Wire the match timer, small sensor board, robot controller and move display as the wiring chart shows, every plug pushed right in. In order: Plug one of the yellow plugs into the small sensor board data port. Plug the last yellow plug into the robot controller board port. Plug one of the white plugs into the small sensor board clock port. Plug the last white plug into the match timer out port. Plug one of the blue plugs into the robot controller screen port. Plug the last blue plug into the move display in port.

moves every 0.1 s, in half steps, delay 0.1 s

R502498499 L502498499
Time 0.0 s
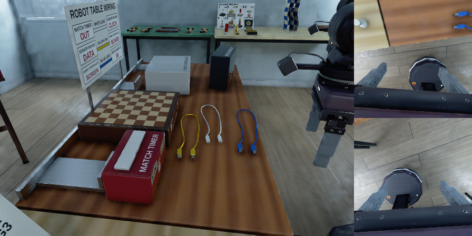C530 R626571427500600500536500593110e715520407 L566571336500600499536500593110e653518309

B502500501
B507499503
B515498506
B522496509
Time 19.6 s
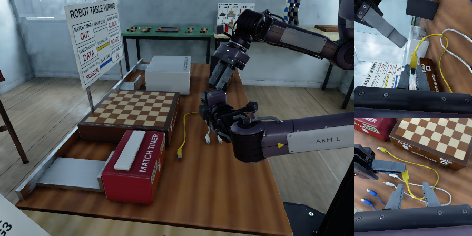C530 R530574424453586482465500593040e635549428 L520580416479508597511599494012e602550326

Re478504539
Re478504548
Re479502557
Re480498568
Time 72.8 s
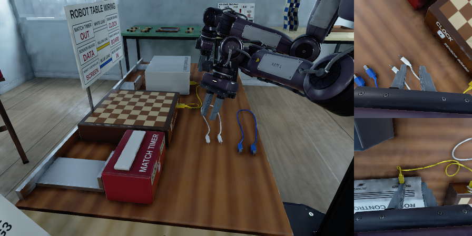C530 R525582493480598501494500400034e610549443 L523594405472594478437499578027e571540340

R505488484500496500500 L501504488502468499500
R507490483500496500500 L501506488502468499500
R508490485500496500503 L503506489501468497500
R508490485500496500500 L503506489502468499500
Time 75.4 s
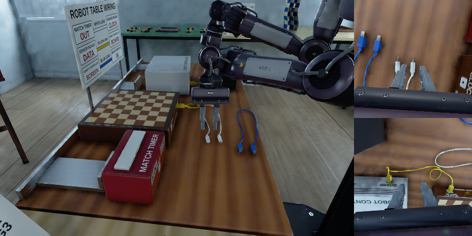C530 R529576482480598499505500400034e616550441 L524600398500595469400501503027e574540346

hold
Le512506496
hold
L501500497
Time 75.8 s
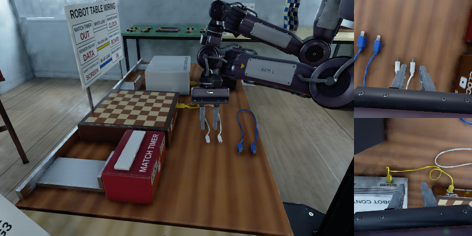C530 R529576482480598499505500400034e616550441 L524600398500595469400501503027e577542343

L501504497501498502500e507504501
L502508499
L504510498
L502508499
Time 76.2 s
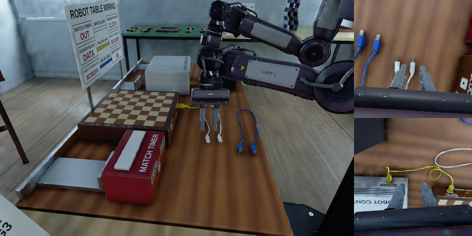C530 R529576482480598499505500400034e616550441 L524602398499595469400500502027e578543343

L502508499
L502508499502498499500
L502508499
L502510499
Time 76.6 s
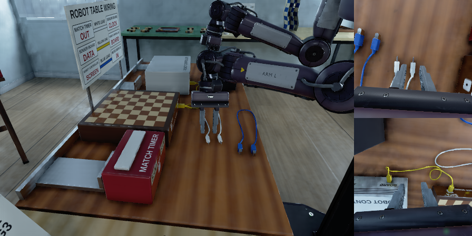C530 R529576482480598499505500400034e616550441 L524604398500595470400501502027e579543344

L502510499
L501510497
L501510497
L501510497
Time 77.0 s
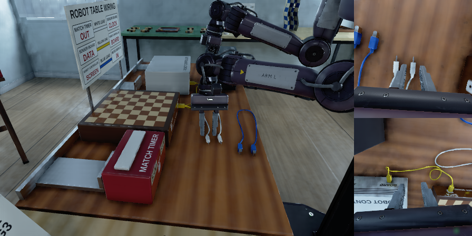C530 R529576482480598499505500400034e616550441 L524606398500595470400501501027e579543344

L501510497500498500500
L501510497
L501508497
L502506499
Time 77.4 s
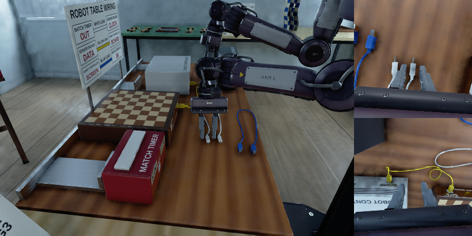C530 R529576482480598499505500400034e616550441 L523609398501595470400501500027e579543345

L504504498
hold
hold
L502498499501500502473
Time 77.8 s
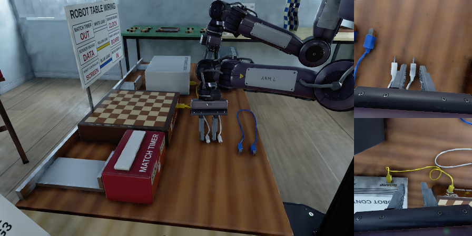C530 R529576482480598499505500400034e616550441 L524610398501595470400501500027e579543346

hold
L501500497
hold
hold
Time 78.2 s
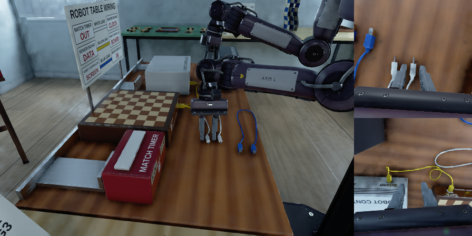C530 R529576482480598499505500400034e616550441 L523610398500595470400500500020e580543345

hold
hold
hold
L502490499500506500500
L500482500500512500500
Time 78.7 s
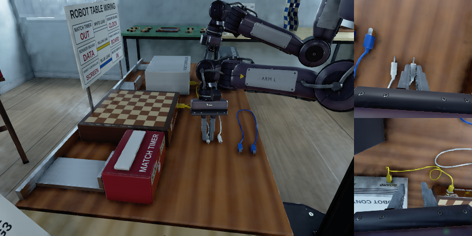C530 R529576482480598499505500400034e616550441 L523610398500595470400500501011e580543345

L497476499500518500500
L495474498500524500500
L491480500500528500500
L492488502500532500500
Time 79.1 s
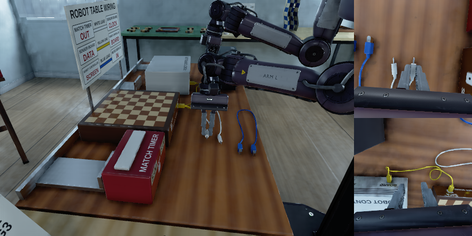C530 R529576482480598499505500400034e616550441 L522605398495595470401500517011e579543343

L492492502500534500500
L492494502500532500500
L491494500500532500500
L491494500500532500500
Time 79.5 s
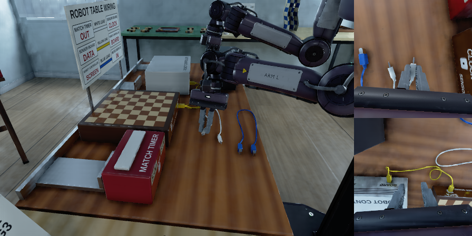C530 R529576482480598499505500400034e616550441 L520604399488595472409500541011e578543340

L491494500500532500500
L491494500500532500500
L491496500500532500500
L491496500502532499500
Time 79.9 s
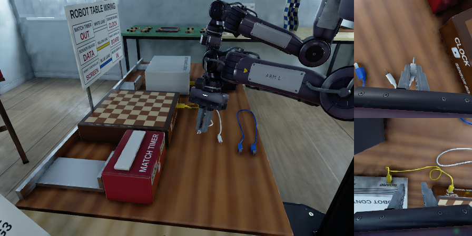C530 R529576482480598499505500400034e616550441 L518603400481595476422501563011e578544338

L491496500502532499500
L489496501500532500500
L488496499500532500500
L487496500500532500500
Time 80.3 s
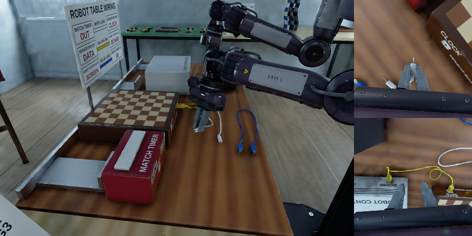C530 R529576482480598499505500400034e616550441 L515602400476595482441501580011e578544335

L488498499500532500500
L488496502501532502500
L488496502501532502500
L488496502500532500500
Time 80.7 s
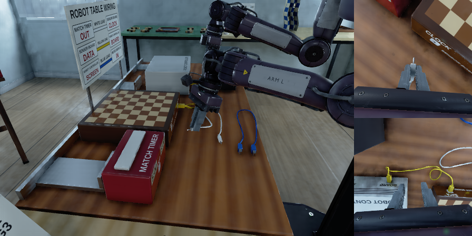C530 R529576482480598499505500400034e616550441 L512602401472595488463501593011e578544333

L486498503502532499500
L484498504502532499500
L483498502500532500500e486494499
L481498503500532500500
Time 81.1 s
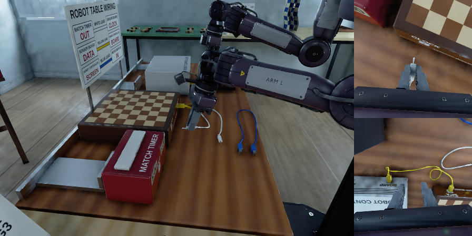C530 R529576482480598499505500400034e616550441 L508602402470595496487500599011e578544332

L479502502500530500500
L480504504500526500500
L483502502500520500500
L488500502502514499500
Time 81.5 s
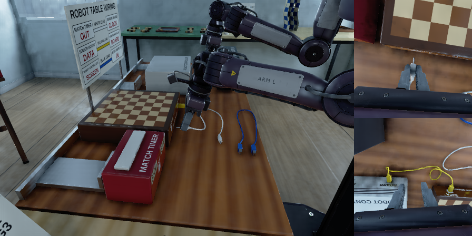C530 R529576482480598499505500400034e616550441 L503602403470595502509501600011e575543332

L494500501503508501500
L499498498501502502500
hold
hold
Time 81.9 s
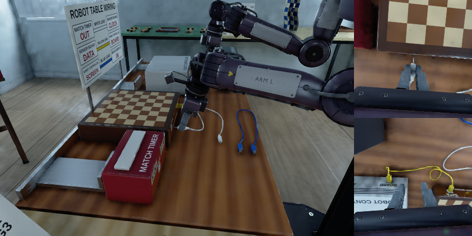C530 R529576482480598499505500400034e616550441 L502603404470595504514500599011e574542332

hold
L499500498
L498502496
L498502496
L498500496
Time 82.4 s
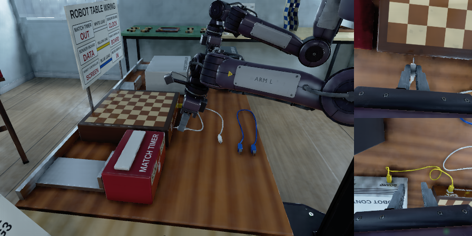C530 R529576482480598499505500400034e616550441 L502603404470595504514500599011e574542332

L499498498
L497498499
hold
L499498498
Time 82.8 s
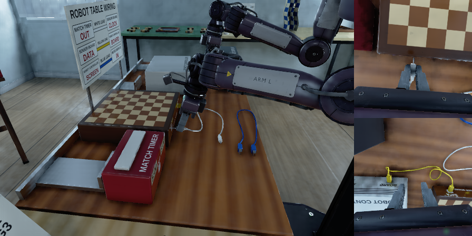C530 R529576482480598499505500400034e616550441 L501603403470595504514500599011e573542332

L499498498
L497498499
L497498499
L497500499
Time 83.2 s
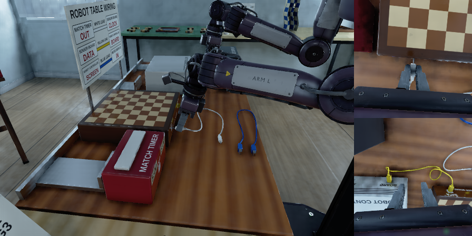C530 R529576482480598499505500400034e616550441 L500603404470595504514500599011e573542332

L497500499
L499500498
L496500497
hold
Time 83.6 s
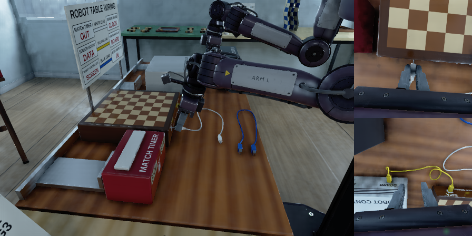C530 R529576482480598499505500400034e616550441 L500603404470595504514500599011e572541333

L496502497
L495502498
L504500498
L505500497
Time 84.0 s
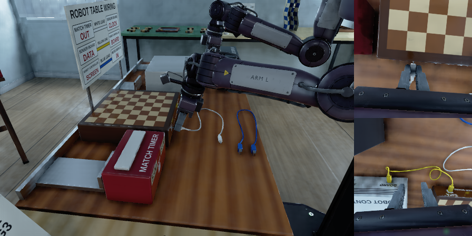C530 R530576482480598499505500400034e616550441 L499603404470595504514500599011e572541333

hold
hold
hold
hold
hold
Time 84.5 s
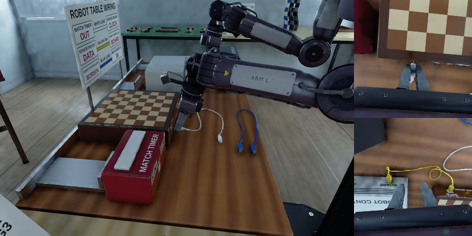C530 R529576482480598499505500400034e616550441 L499603404470595504514500599011e572541333

L503502496
L501502497
L499502498
L497502499499500498500
L496502497
L495502498
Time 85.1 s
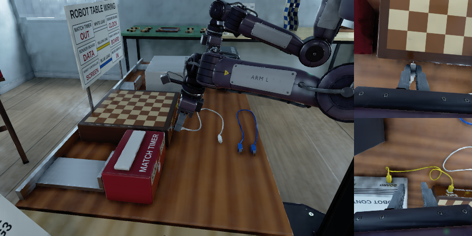C530 R530576481480598499505500400034e616550441 L499603404470595504514500599011e572541333

L495502498
L495502498
L495500498
L493500499
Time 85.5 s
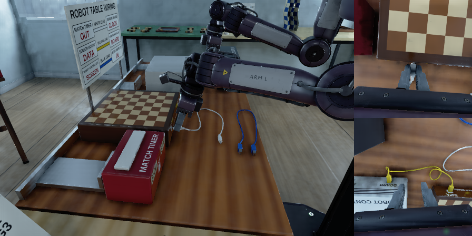C530 R530576481480598499505500400034e616550441 L498603404470595504514501599011e571541334

L492502498
L492502498
L490502499
L488502499
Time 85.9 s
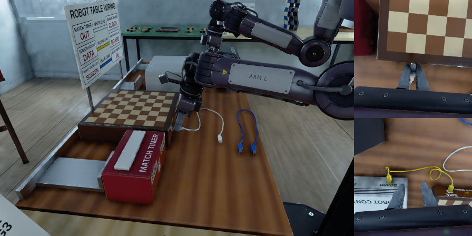C530 R530576482480598499505500400034e616550441 L498603404471596504514501599011e571541334

L488502499
L490502499
hold
hold
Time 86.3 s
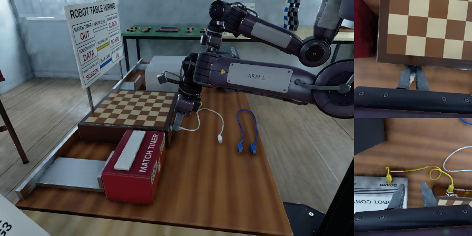C530 R529576482480598499505500400034e615550441 L497603404471596504514501599011e571540335

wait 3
L496502497
L499502498
hold
L501502497
L503502496
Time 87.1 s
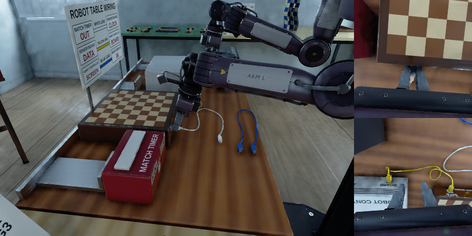C530 R529576482480598499505500400034e616550441 L497603404471595504514501599011e571540334

L505502497
hold
hold
hold
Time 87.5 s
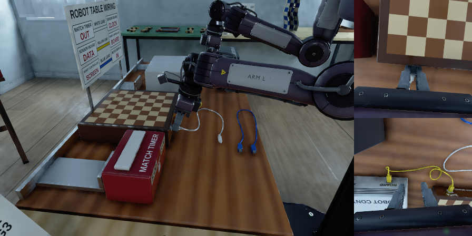C530 R529576482480598499505500400034e616550441 L497603404470595504514500599011e571541334

hold
hold
hold
hold
L502498499500500500500
hold
hold
hold
L504498498500500500515
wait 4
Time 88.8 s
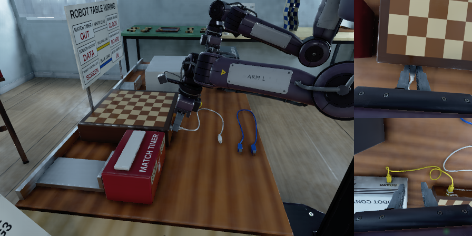C530 R529576482480598499505500400034e616550441 L497603404470595504514501599021e571541334

L501498497
L503494496
L510484497
L519476497
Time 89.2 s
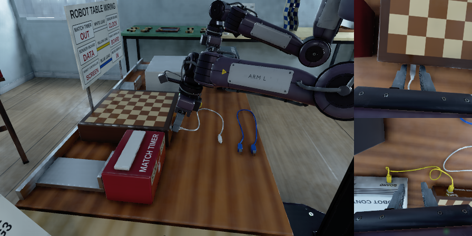C530 R529576482480598499505500400034e616550441 L498602404470595504514501599026e571541334

L522474495500494500500
L522478495500486500500
L520486496500476500500
L519492494500470500500
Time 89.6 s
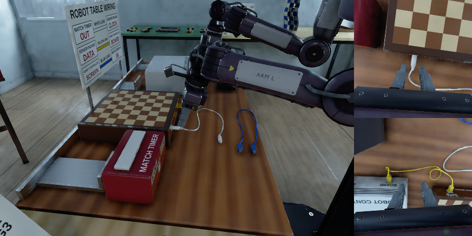C530 R529576482480598499505500400034e616550441 L502597403470595501506500600026e575543333

L520496491500468500500
L521496493500468500500
L519496494500468500500
L518496495500468500500
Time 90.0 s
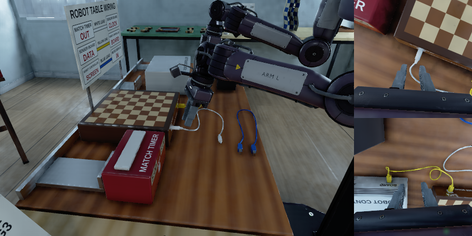C530 R529576482480598499505500400034e616550441 L506596402471595494481500598026e577544333

L517496493500470500500
L517496493500470500500
L518496495498468501500
L517498493498468501500
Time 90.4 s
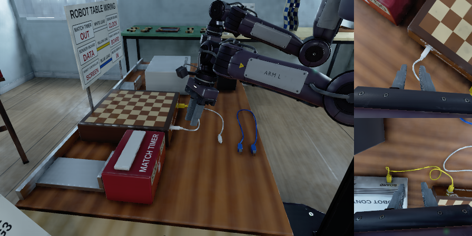C530 R529576482480598499505500400034e616550441 L510596401473595487458501591026e577544334

L517498493500468500500
L519498494500468500500
L519498494500470500500
L521498493500468500500
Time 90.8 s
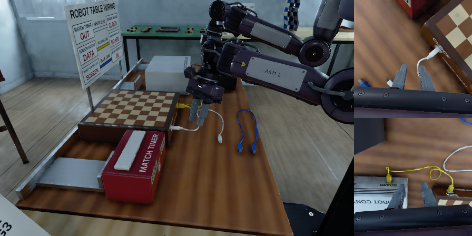C530 R529576482480598499505500400034e616550441 L514596400477595480437501578026e577544335

L523500492500468500500
L524500494500470500500
L526502493500468500500
L527504495500468500500
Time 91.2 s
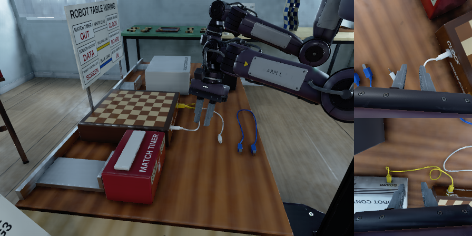C530 R529576482480598499505500400034e616550441 L518596399483595475420501560026e578544336

L528506494500468500500
L528508494500468500500
L530510493500470500500
L531510495500470500500
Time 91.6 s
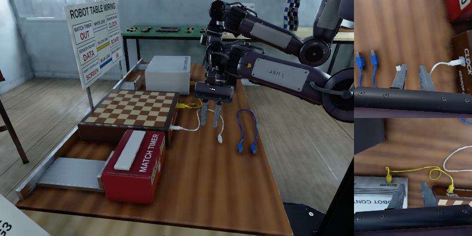C530 R529576482480598499505500400034e616550441 L524598398489595472408501538026e579544337

L531510495498468501500
L531510495498468501500
L528510494500472500500
L525510496500476500500
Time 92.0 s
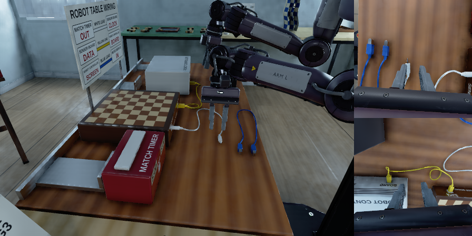C530 R529576482480598499505500400034e616550441 L531600397496595469401501515026e581545338

L519506497500482500500
L512502496500488500500
L505500497
hold
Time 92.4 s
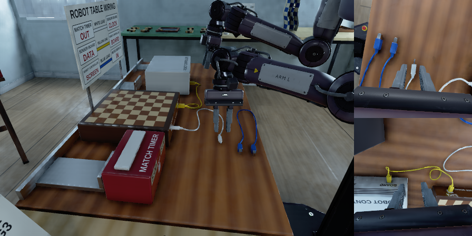C530 R529576482480598499505500400034e616550441 L534602397500595469400501503026e582546338

hold
L502500499
L500502500
L500506500
L498508501503502501500
L499510503
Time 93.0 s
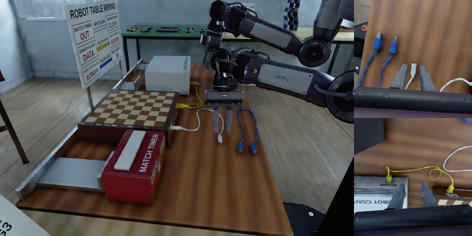C530 R529576482480598499505500400034e616550441 L534603397500595469400501503026e583545339

L501510502500502500500
L503510501
L500510500
L500510500501502502500
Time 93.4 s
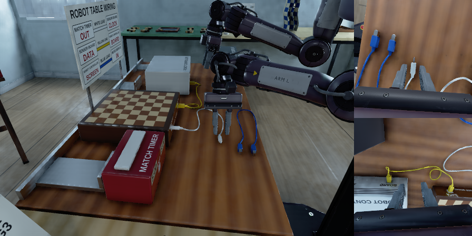C530 R529576482480598499505500400034e616550441 L534605398500595469400501504026e583545339

L502508499
L502510499
L502510499
L502510499
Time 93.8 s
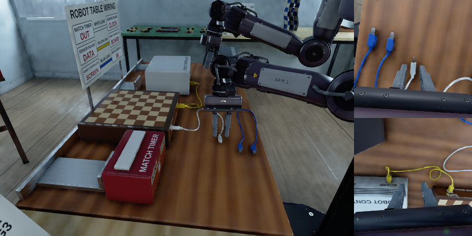C530 R529576482480598499505500400034e616550441 L534608398499595470400500505026e583546340

L502508499
L501508497
L501506497
hold
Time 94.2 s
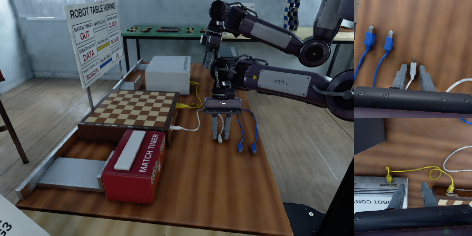C530 R529576482480598499505500400034e616550441 L534610398499595469400500505026e584546341

hold
L504498498500500500474
hold
hold
hold
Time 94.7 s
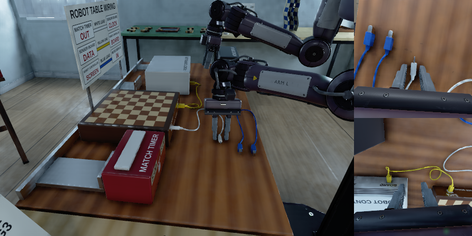C530 R529576482480598499505500400034e616550441 L534610398499595469400500505025e584546341

hold
hold
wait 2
L497486490500504500500
L493474483500510500500
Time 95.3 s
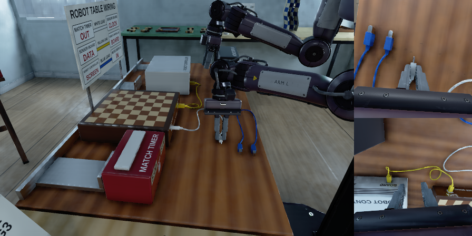C530 R529576482480598499505500400034e616550441 L534610398499595469400500505011e584546341

L489472476500516500500
L486474469500522500500
L482482467500526500500
L482488467500530500500
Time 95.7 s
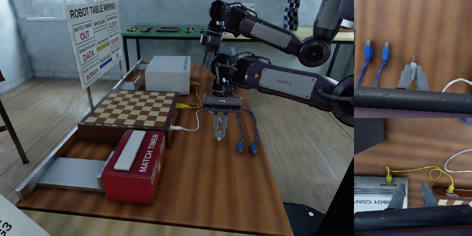C530 R529576482480598499505500400034e616550441 L531605393495595470401500517011e583546335

L479490466500532500500
L478492464500532500500
L477492465500532500500
L477492467500532500500
